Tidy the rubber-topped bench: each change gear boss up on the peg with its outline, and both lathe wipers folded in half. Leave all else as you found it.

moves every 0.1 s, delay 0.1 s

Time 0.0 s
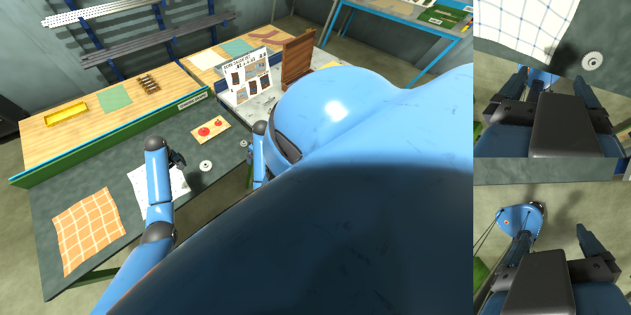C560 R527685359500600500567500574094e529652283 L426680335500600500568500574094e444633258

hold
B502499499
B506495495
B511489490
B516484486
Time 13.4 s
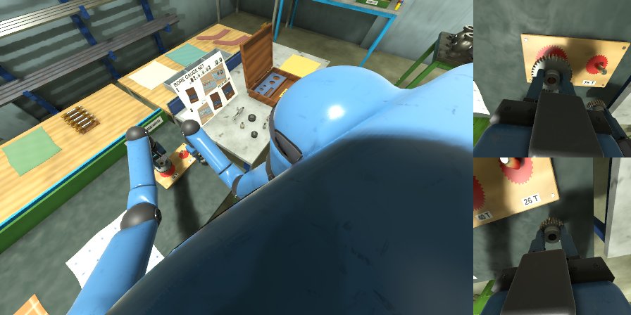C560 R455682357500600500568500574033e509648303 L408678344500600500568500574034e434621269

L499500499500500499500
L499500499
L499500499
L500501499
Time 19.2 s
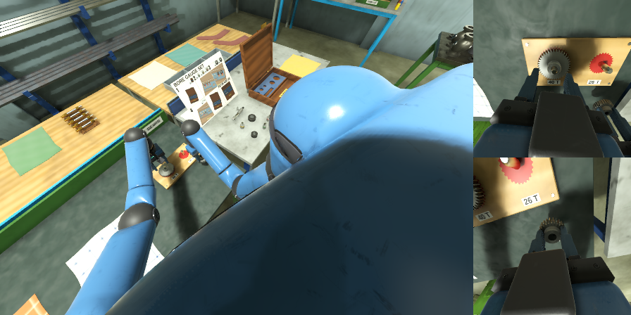C560 R454682357500600500568500574033e509648303 L406680343501600500575500566052e432621268

L491493492500512500500
L491493491500513500500
L489493492500514501500
L488494491500514501500
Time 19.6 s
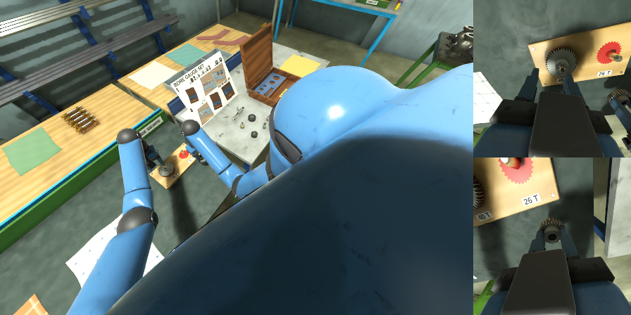C560 R454682357500600500568500574033e509648303 L402677340501600500586499550052e431623266

L487494490500514500500
L486495489500515500500
L485496488500515500500
R497498501 L485497488500515500500
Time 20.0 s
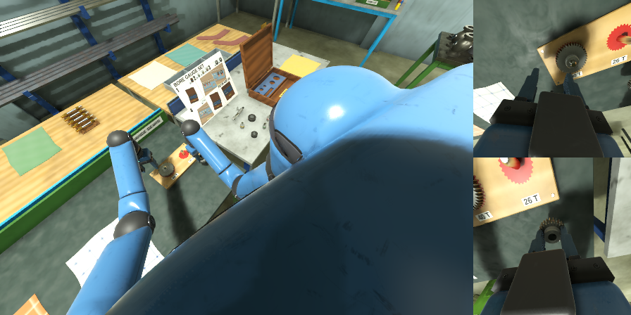C560 R454682357500600500568500574033e509648303 L396674336500600500595500530052e429624263

R493498503 L485497487500515500488
R490496504 L485497487500515500500
R488494505 L485498488499516500500
R486493506 L485498488500516500500
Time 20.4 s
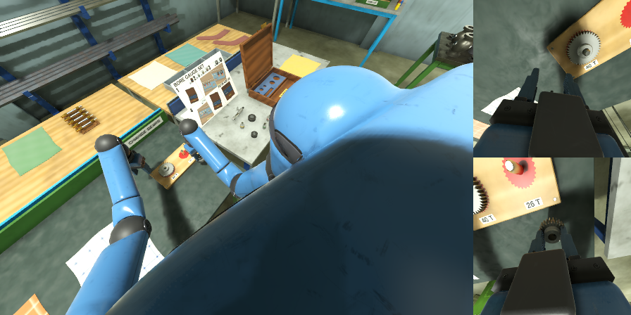C560 R452682358500600500568500574033e507647305 L389673330500600500600500506052e426626260

R485493507 L484498487500515500500
R484493509 L484499487500515501500
R483494509 L484498488500515501500
R481495508 L485498489500515500500
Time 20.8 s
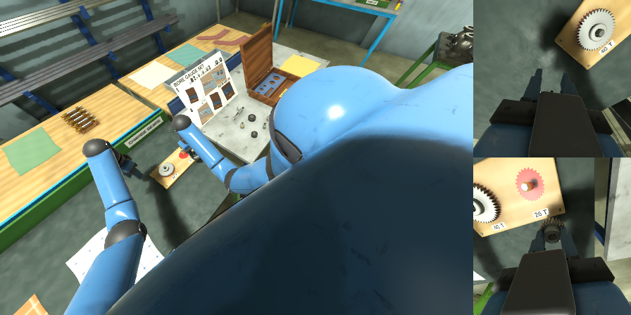C560 R445679361500600500567500574033e501644309 L382673325500600500598500482040e423627258

R480495506 L486499489500514500500
R480495506 L487499489500514500500
R481496506 L488499489500514500500
R482497507 L489499490500513500500
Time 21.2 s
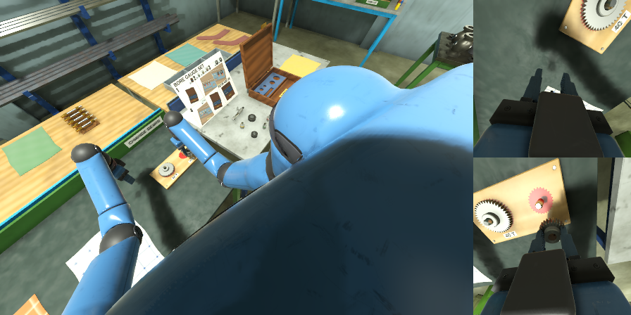C560 R436678365500600500567500574033e495640313 L375672320500600500592500460040e420627255

R483498507 L491499491500512500500
R485498506 L492498492500512501500
R488498505 L493499493500511501500
R491498504 L495500494500511500500
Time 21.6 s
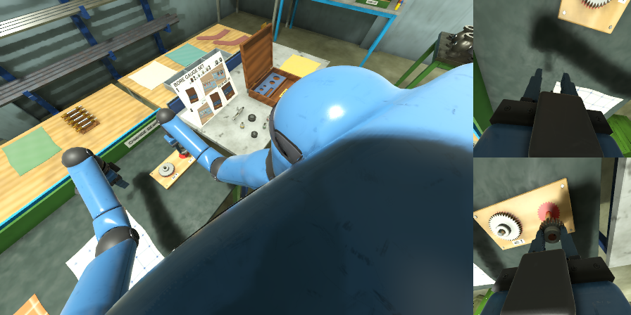C560 R429678368500600500568500574033e489635317 L371672316500600500582500443040e418627253

R493498503 L496499495500510500500
hold
R499498501 L500499499500501500500
hold
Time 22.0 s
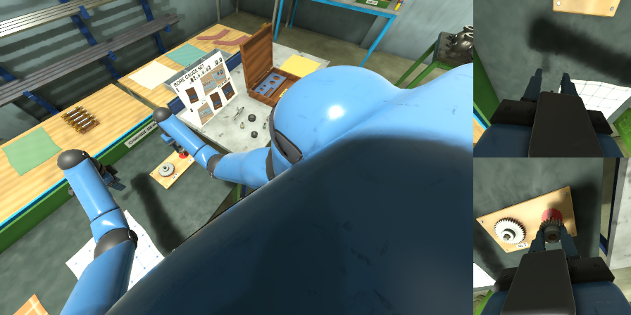C560 R425678369500600500567500574033e486633319 L369672314500600500574500433040e418628252

hold
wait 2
R500499499
R500501499500500499500
R500503499
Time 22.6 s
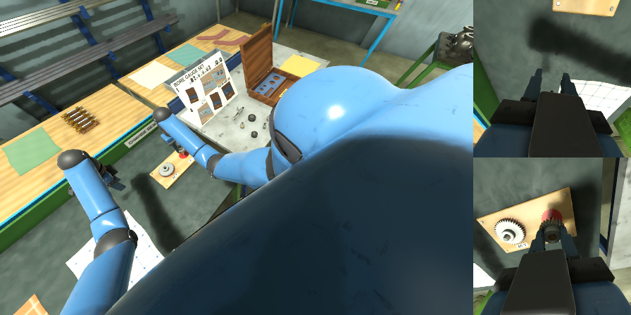C560 R425678369500600500568500574033e486633319 L369672314500600500574500433040e417628252

R499502499
R500502499
R500503499
R500504499
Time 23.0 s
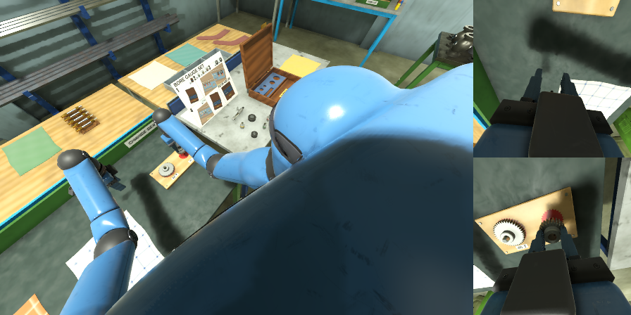C560 R425679369500600500567500574033e486633319 L369672314500600500574500433040e417628252

R500504499
R500504500
R499504499
R499504499
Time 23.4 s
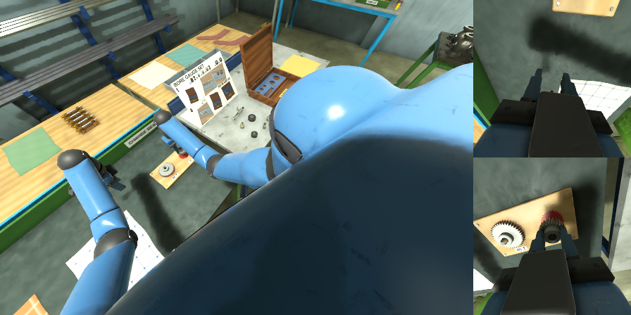C560 R425682369501600501568499574033e486633318 L369672314500600500574500433040e417628252

R500504499
R500504499
R501504499
R501503499
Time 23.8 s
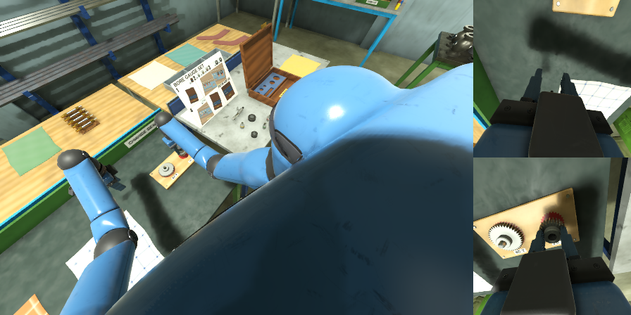C560 R425684369501600500568499574033e486633318 L369672314500600500574500433040e417628252

R500503499
R500503499
R500503499
R500504499
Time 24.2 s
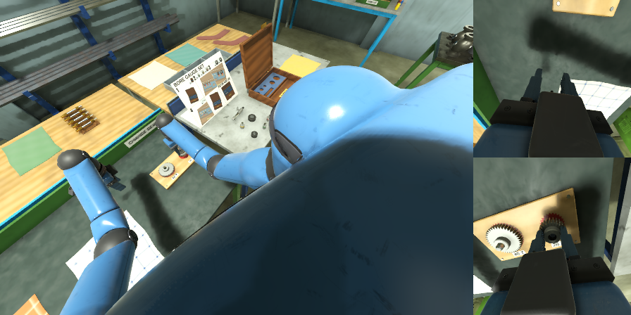C560 R425686369501600500568499574033e486634318 L369672314500600500574500433040e417628252

R500505499
R500504500
R500504500
R500504500
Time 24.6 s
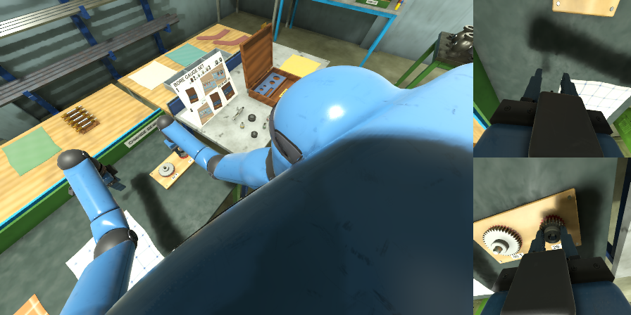C560 R425689369501600500567500574033e486634318 L369672314500600500574500433040e417628252

R500504499
R500503499
R500503499
R500504499 L500500500
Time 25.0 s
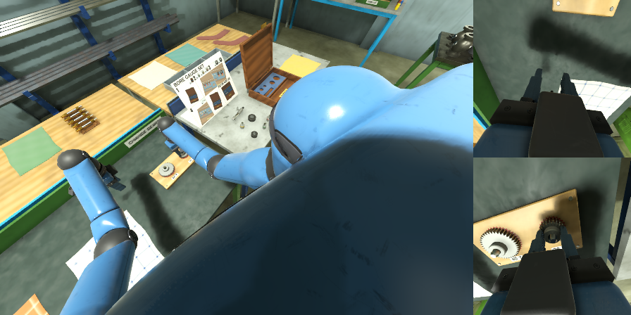C560 R425691369500600500568500574033e486634318 L369672314500600500574500433040e417628252

R500499500
hold
hold
hold
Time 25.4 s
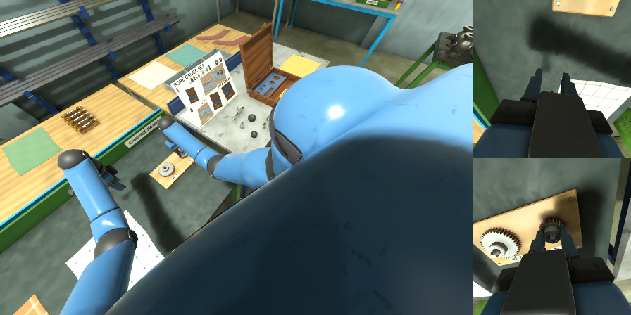C560 R425691369500600500568500574033e486634318 L369672314500600500574500433040e417628252

hold
hold
R500500499500500500519
hold
hold
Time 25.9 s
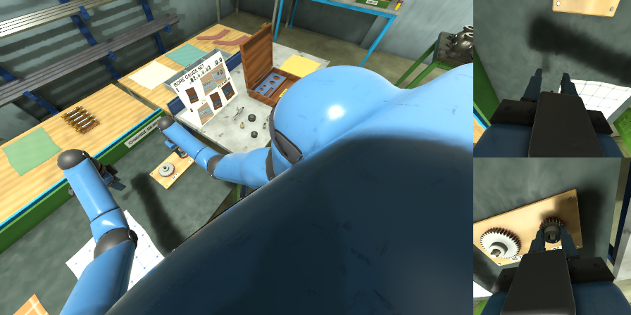C560 R425691369500600500568500574033e486634318 L369672314500600500574500433040e417627252

hold
hold
hold
R501499500
R501496501
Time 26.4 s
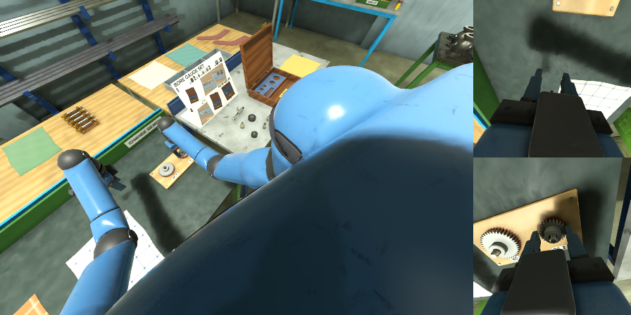C560 R425691369500600500567500574052e486634318 L369672314500600500574500433040e417627253

R501493501
R500487500
R500482500
R501479500
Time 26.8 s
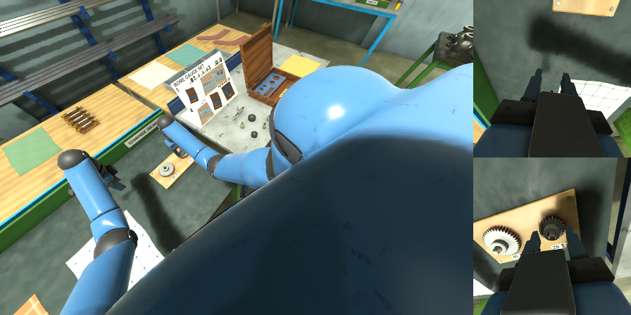C560 R425688369500600500568500574052e486634318 L369672314500600500574500433040e417627252

R501479500500499500500
R500485499500494500500
R498492498500488500500
R497496497499485500500
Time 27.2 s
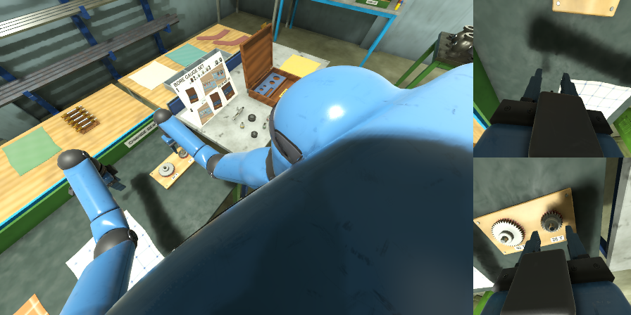C560 R425680369500600500564500576052e486633319 L369672314500600500574500433040e417627253

R497495498499484500500
R497495498500483500500
R496494497500483500500
R496494497500483500500
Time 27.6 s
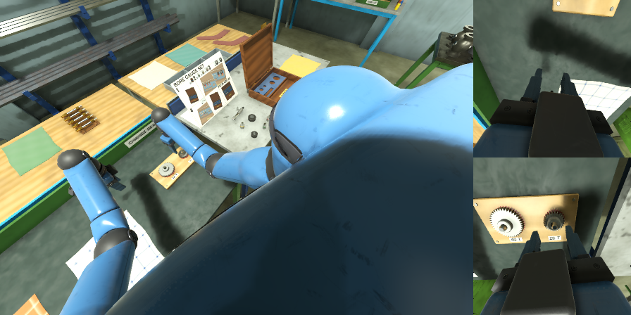C560 R424678368500600500544500590052e485632319 L369672314500600500574500433040e417627253

R495494496500483500500
R495494496500483500500
R494494496500483500488
R493495496500483500500
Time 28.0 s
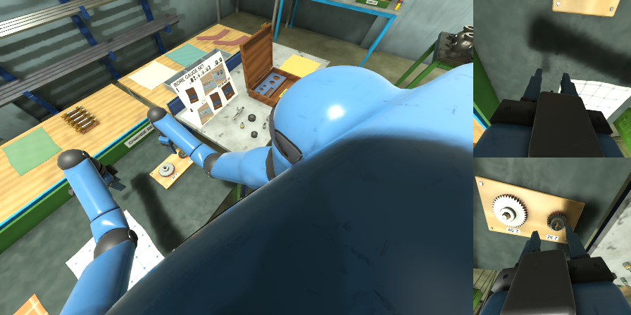C560 R422675367500600500519500598052e483632319 L369672314500600500574500433040e417627253

R493496496500482500500
R492497496500482500500
R491497495500482500500
R492497495500483500500
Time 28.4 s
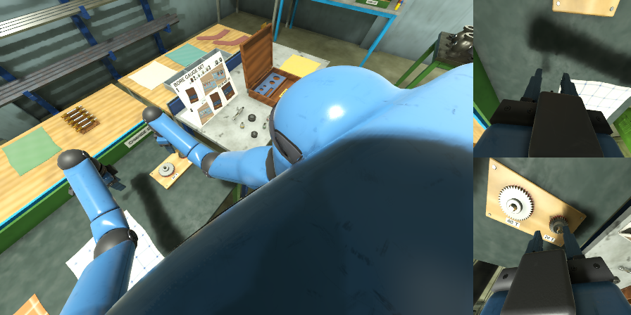C560 R418673365500600500491500600040e481630319 L369672314500600500574500433040e417627253

R493498495500483501500
R493499495500483501500
R493499495500483500500
R493498496500483500500
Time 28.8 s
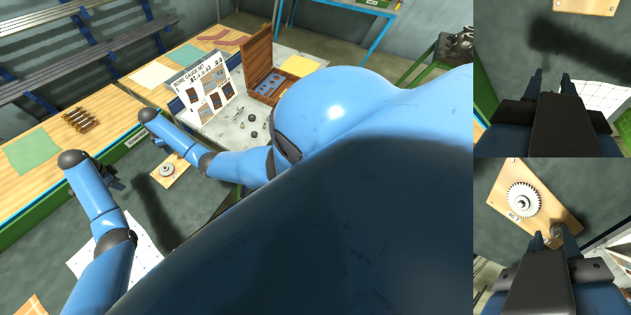C560 R415673363500600500465500594040e479629318 L369672314500600500574500433040e417627253

R494499497500483500500
R494499497500484500500
R494499497500484500500
R496499498500484500500
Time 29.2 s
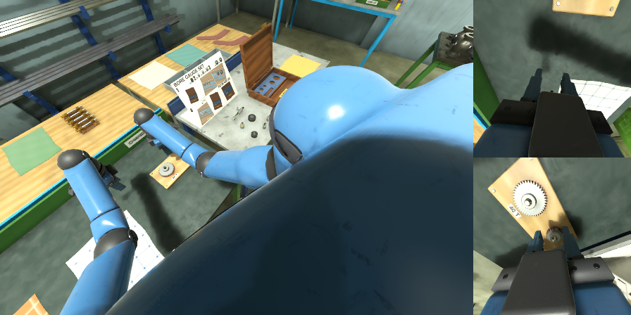C560 R412672362500600500442500581040e477628318 L369672314500600500574500433040e417627253

R498499498500486500500
R499499499500491501500
hold
R500500500
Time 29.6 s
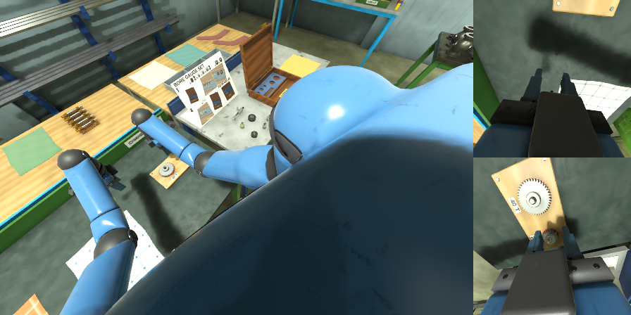C560 R411672361500600500426500568040e476627318 L369672314500600500574500433040e417627253

hold
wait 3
R500500501
hold
hold
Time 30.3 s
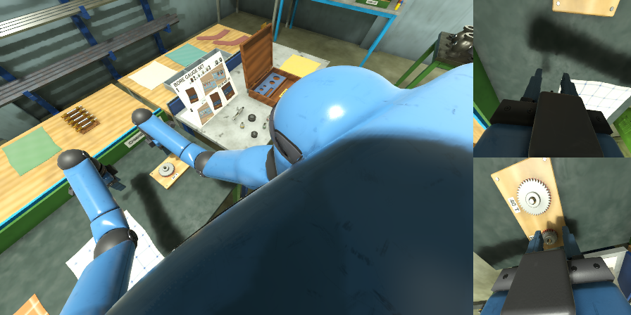C560 R410672361499600500426500568040e476627318 L369672314500600500574500433040e417627253

hold
B500502500
B499507500
B497515501
B495523501
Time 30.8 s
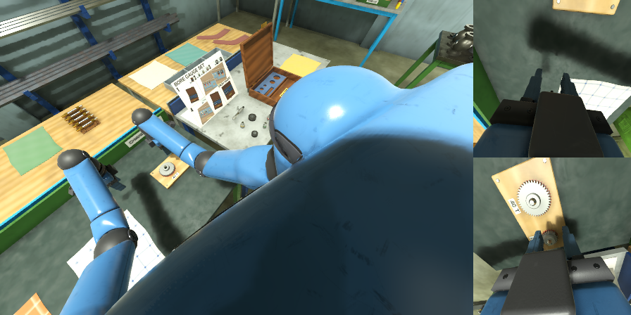C560 R410672361499600499426500568040e476627317 L368672314500600500574500433040e417627252

B493530502
B492537502
L499499497 B491543502
B491548502
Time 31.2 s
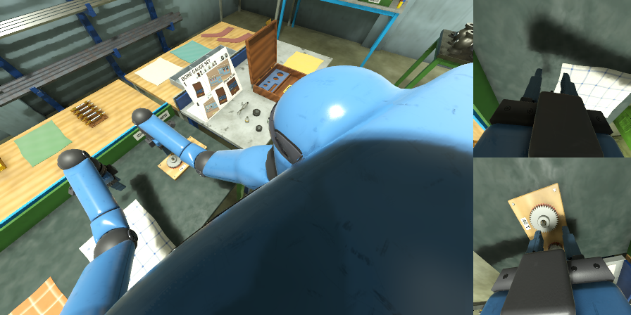C560 R410672361499600499426500568040e477627320 L368672314500600500574500433040e418627255

B490551503
B489553503
B488554503
B489555503
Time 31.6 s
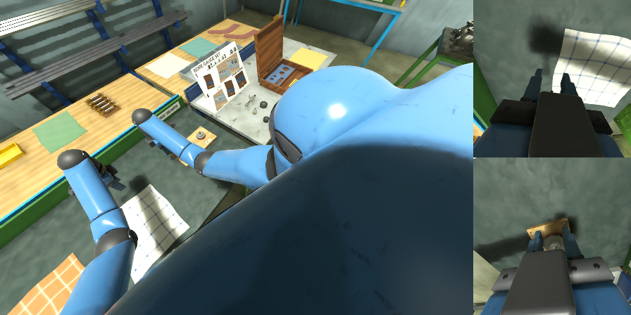C560 R410672361500600499426500568040e478627320 L369672314500600500574500433040e419627255

B489554503
B490550503
B490546503
B492541502
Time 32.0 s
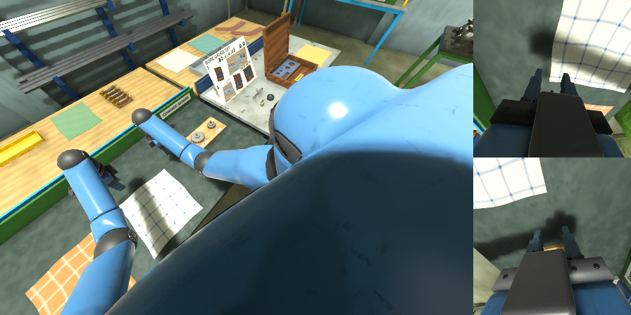C560 R411672362500600500426500568040e478627321 L369672315500600501574500433040e419628256

R502500501500500500500 B493535502
B494529502
B495522501
B497513500
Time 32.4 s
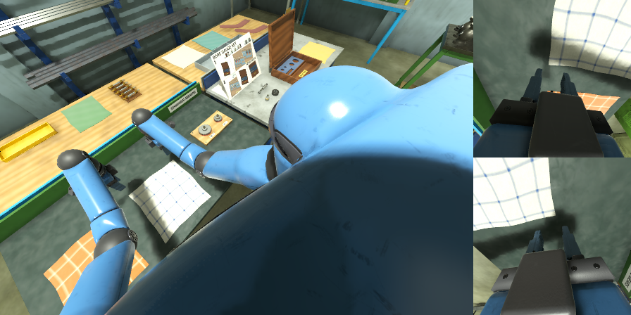C560 R411672361500600500426500568040e477627320 L369672314500600501574500433040e418628254

hold
hold
hold
hold
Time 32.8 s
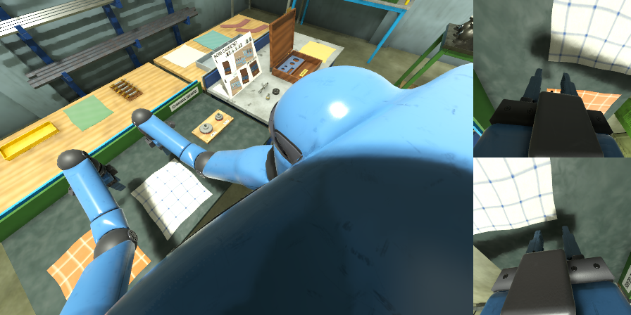C560 R410672361500600500426500568040e476627318 L369672314500600500574500433040e417628252

hold
hold
hold
R500500500
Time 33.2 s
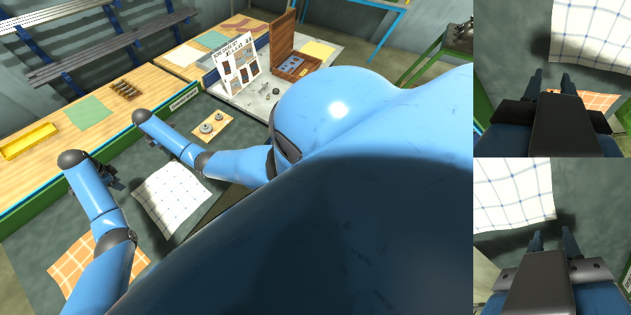C560 R411672361500600500426500568040e477627318 L369672314500600500574500433040e418628253

hold
hold
R501503499 L501504499
R502507498 L502508497
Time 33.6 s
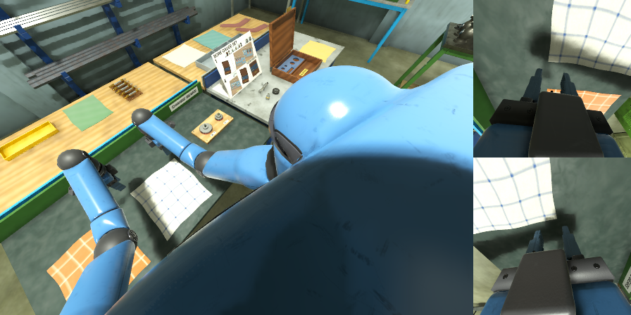C560 R410672361500600500426500568040e476627318 L368672314500600500574500433040e417627252

R503512498 L503512497
R504515498 L504515498
R504518498 L506519497
R503521498 L506521497
